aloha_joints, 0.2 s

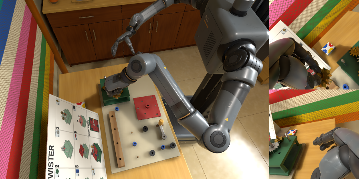R joints 20 71 -42 104 -65 23 -168, 526 -115 116, -9 80 -60, 100 9 -3, 96, tips 17 -13 122, 29 106 123, 6 107 125, -18 107 121. L joints 31 60 -24 127 45 -89 52, 562 220 211, 0 0 -100, -100 0 0, 0, tips 16 -38 123, 24 -55 124, 6 -45 63, -14 -43 56. Torso joints 629. Base. Camera 508 615 827, -4 -55 -84, -100 4 2
[0.547, 1.040, -0.419, 2.212, 0.782, -1.549, 0.901, 0.00, 0.016, -0.038, 0.123, 0.024, -0.055, 0.124, 0.006, -0.045, 0.063, -0.014, -0.043, 0.056, 0.356, 1.234, -0.724, 1.817, -1.128, 0.406, -2.940, 1.00, 0.017, -0.013, 0.122, 0.029, 0.106, 0.123, 0.006, 0.107, 0.125, -0.018, 0.107, 0.121, 0.629, 0.000, 0.000, 0.000]

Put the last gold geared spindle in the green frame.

[0.657, 0.946, -0.539, 2.196, 0.719, -1.612, 0.981, 0.00, 0.020, -0.050, 0.119, 0.023, -0.043, 0.119, 0.006, -0.045, 0.063, -0.013, -0.043, 0.056, 0.355, 1.233, -0.723, 1.817, -1.126, 0.406, -2.942, 1.00, 0.017, -0.013, 0.122, 0.029, 0.106, 0.124, 0.006, 0.107, 0.125, -0.018, 0.107, 0.121, 0.629, 0.000, 0.000, 0.000]
